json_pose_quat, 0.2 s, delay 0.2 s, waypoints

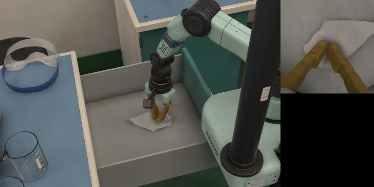R 284 237 27, -7 11 -99, 83 56 0, 2. Camera -449 408 889, 70 -11 -71, -23 -97 -7
{"arm": {"position": [0.284, 0.237, 0.027], "rotation": [0.056, -0.470, -0.880, -0.031], "gripper": 0.002}}

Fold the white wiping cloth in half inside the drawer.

{"arm": {"position": [0.280, 0.239, 0.024], "rotation": [0.044, -0.483, -0.874, -0.025], "gripper": 0.016}}
